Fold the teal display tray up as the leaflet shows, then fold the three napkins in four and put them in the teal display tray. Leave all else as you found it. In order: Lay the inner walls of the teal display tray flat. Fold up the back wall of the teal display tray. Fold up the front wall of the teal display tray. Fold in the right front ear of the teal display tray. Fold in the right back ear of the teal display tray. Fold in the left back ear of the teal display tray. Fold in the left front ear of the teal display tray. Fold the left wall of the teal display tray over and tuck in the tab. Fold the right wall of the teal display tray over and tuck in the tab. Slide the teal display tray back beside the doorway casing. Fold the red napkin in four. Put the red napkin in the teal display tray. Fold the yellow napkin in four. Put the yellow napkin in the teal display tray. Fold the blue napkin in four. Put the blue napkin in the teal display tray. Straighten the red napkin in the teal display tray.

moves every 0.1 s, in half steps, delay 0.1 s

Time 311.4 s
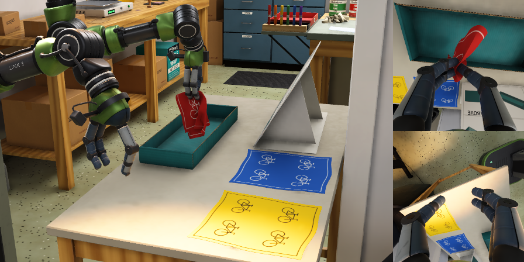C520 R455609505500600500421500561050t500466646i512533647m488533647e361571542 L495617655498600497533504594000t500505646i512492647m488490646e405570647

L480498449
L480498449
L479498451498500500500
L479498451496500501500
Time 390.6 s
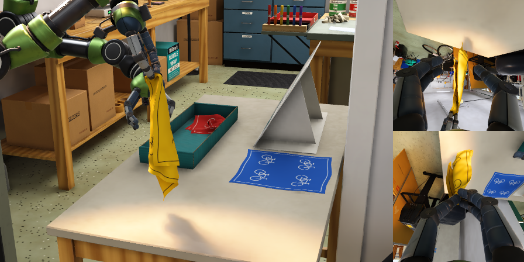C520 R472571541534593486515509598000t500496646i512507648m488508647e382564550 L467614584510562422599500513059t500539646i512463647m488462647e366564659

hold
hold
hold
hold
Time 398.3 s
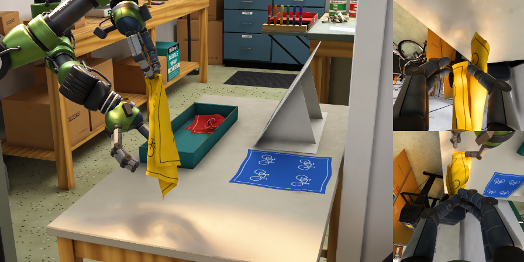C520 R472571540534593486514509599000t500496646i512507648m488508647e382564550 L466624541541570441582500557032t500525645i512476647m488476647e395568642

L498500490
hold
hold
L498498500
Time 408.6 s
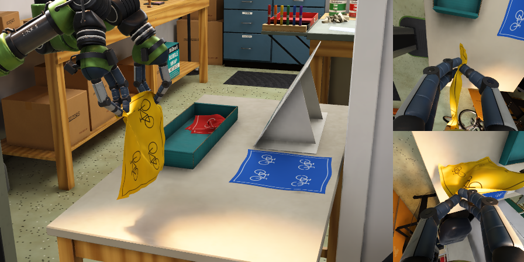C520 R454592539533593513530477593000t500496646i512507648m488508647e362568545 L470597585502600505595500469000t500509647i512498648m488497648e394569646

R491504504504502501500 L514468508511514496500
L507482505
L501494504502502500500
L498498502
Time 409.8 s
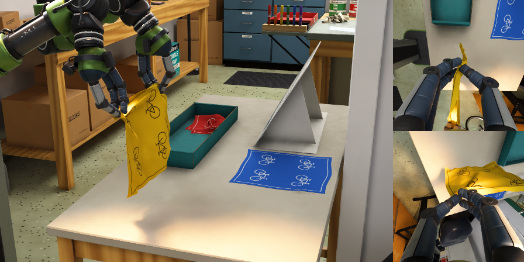C520 R453592540533593515531475592000t500496646i512507648m488508647e360568544 L473592586505599511592500462000t500509647i512498648m488497648e397568643

hold
hold
hold
hold
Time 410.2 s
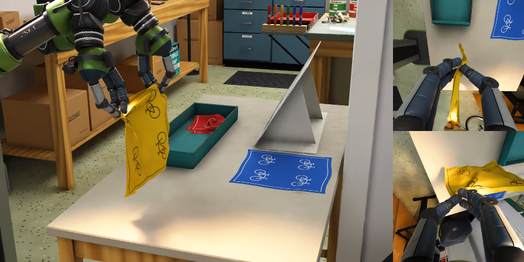C520 R453592540533593515531475592000t500496646i512507648m488508647e360568544 L473592586505599511592500462000t500509647i512498648m488497648e397568643

hold
hold
hold
hold
hold
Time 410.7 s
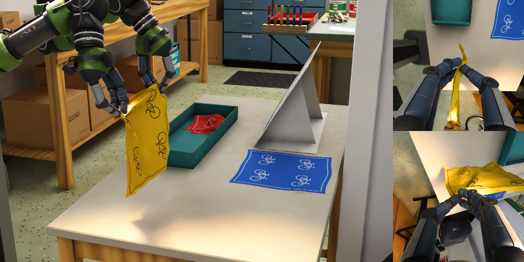C520 R453592540533593515531475592000t500496646i512507648m488508647e360568544 L473592586505599511592500462000t500509647i512498648m488497648e397568643

hold
hold
hold
hold
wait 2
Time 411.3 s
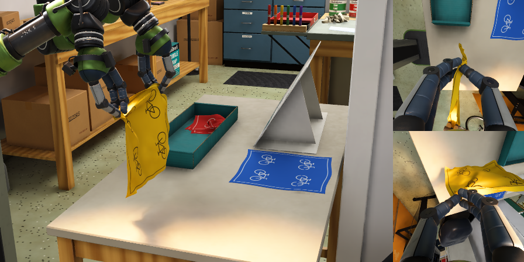C520 R453592540533593515531475592000t500496646i512507648m488508647e360568544 L473592586505599511592500462000t500509647i512498648m488497648e397568643

R479504506497498496500 L477506508498498500500
R457510512497496493500 L456514514498498498500
R442514517494496491500 L437520520496496499500
R439516520494496491500 L431522523
R439516520494496491500 L431520525496496499500
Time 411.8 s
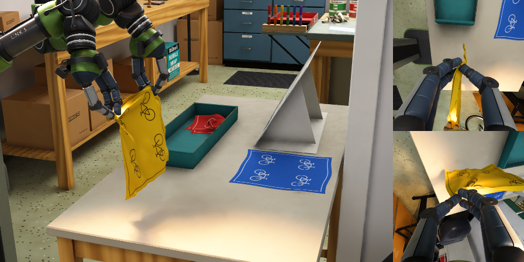C520 R448594541535593514529476593000t500496646i512507648m488508647e353569544 L467594588505599510593499463000t500509647i512498648m488497648e392569648

R440520517494496491500 L435520524496496499500
R440520515494496491500 L437520522496494499500
R442518515497496493500 L437522520
R448516514497496493500 L445520520498496498500
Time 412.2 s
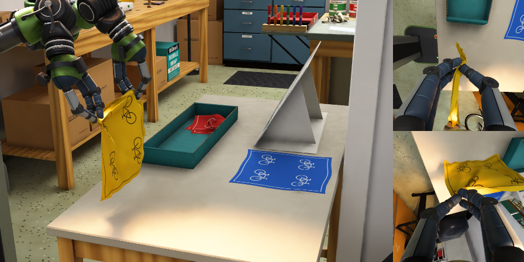C520 R437597544541591511525478594000t500496646i512507648m488508647e335566541 L454598592506600508594497466000t500509647i512498648m488497648e383567660

R458514514497498493500 L455516519497498496500
R464516513497500493500 L464514517
R468516512497500493500 L468514512497500496500
R467516510497500493500 L470516512
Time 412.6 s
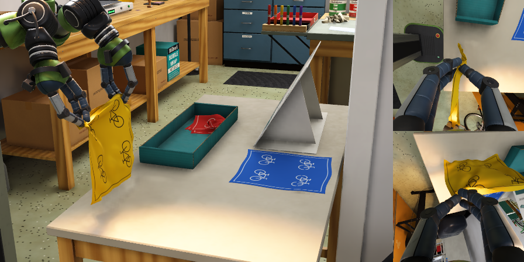C520 R430600546545589509523478595000t500496646i512507648m488508647e326564536 L447601595508600506594495467000t500509647i512498648m488497648e379566668

R469516510 L474516511500500498500
R490518502500500500500 L494516503500500502500
R515520493503500507500 L517518495503500506500
R536522485506500513500 L534522488504500509500
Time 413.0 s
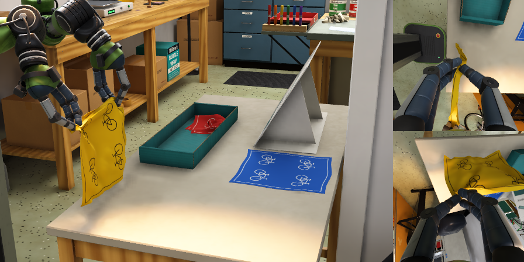C520 R426603548546588509522479595000t500496646i512507648m488508647e323563535 L444604596508599506594494467000t500509647i512498648m488497648e378565669

R544524484507500517500 L543524488504500509500
R548522483507500515500 L546524485504500509500
R550522483507500515500 L548524483503500507500
R549520481505500515500 L549522481503500507500
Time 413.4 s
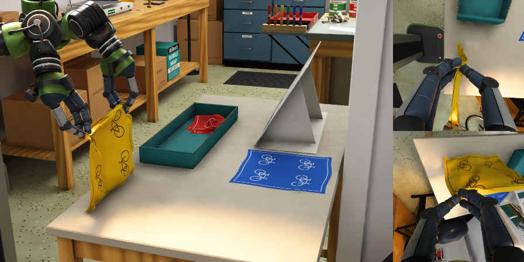C520 R432607545539591512524477594000t500496646i512507648m488508647e331565540 L450607594503600508594500467000t500509647i512498648m488497648e381567663

R550522483505500515500 L547522481503500506500
R550522483505500513500 L549522481503500506500
R550522483506500513500 L550524483503500506500
R547526481505500513500 L548528483501500508500
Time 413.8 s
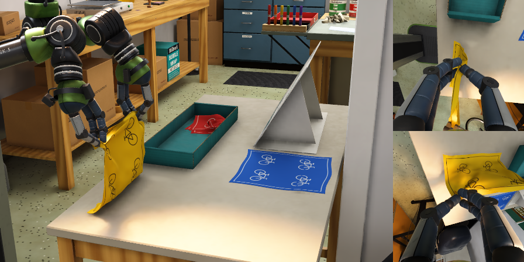C520 R441611542531594515526476594000t500496646i512507648m488508647e344568543 L458612590498599510594505467000t500509647i512498648m488497648e386568655

R545534481504502511500 L544532484501500508500
R544538484504502511500 L544536484503500507500
R544538484504500509500 L544538484503500507500
R542536484504500509500 L544540486503500507500
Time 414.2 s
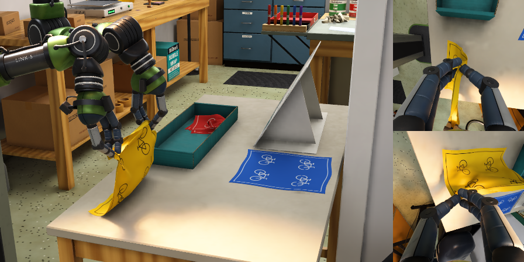C520 R449617539524595518528475593000t500496646i512507648m488508647e355569544 L467617588493599512594510467000t500509647i512498648m488497648e393569647

R542536484504500509500 L544540486503500506500
R542536484504500509500 L544540486503500506500
R541536482504500509500 L542538486501500506500
R538534485504500509500 L538536487501500506500
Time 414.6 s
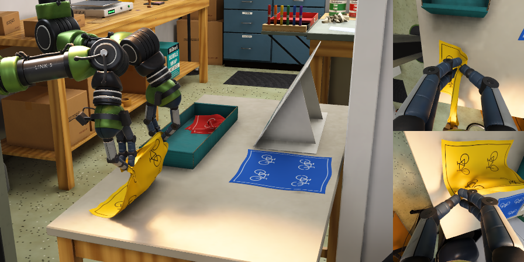C520 R457623537518596521530475592000t500496646i512507648m488508647e366568544 L474624585489598514593515468000t500509647i512498648m488497648e400568641

R534532488503500507500 L533532490501500504500
R531530490503500507500 L531530490501500504500
R529532491503500506500 L529530491
R530530488501500506500 L529530491500500502500
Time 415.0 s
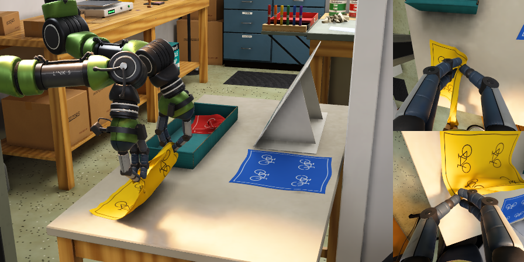C520 R464630534512596523531474591000t500496646i512507648m488508647e378566543 L481631583485598515593519468000t500509647i512498648m488497648e408566635

R528528489501500506500 L527528493502500502500
R519518492 L519520494
hold
hold
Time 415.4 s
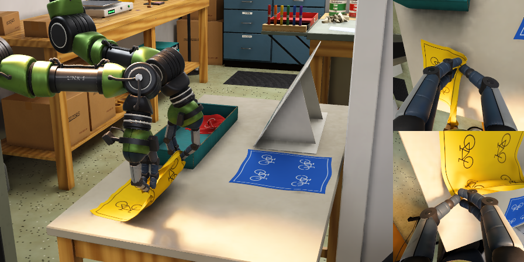C520 R469635533509597524532474591000t500496646i512507648m488508647e384564542 L486636581484597516592521468000t500509647i512498648m488497648e412565632

hold
hold
hold
hold
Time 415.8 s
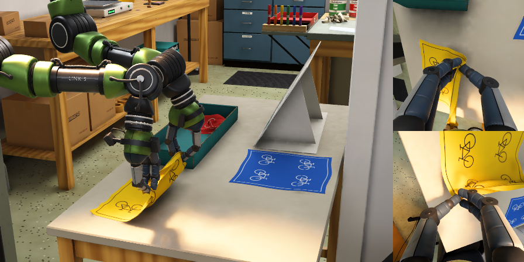C520 R469635533509597524532474591000t500496646i512507648m488508647e384564542 L486636581484597516593521468000t500509647i512498648m488497648e412565632

R489500504 L489498506497500494500
R476500511500500498500 L474496511494500487500
R466500516 L463496517490500481500
R463500517499500496500 L457496520490500478500
